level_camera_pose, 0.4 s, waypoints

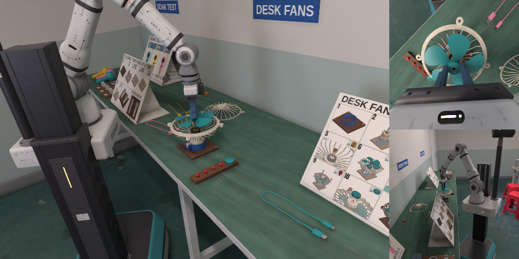R -49 445 984, 0 100 0, 2 0 100, 30. Base. Camera 603, -5 46 88, 99 11 0
R488611496500600500502500600030 B500500500

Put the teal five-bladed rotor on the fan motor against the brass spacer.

R488612496500600500501500600019
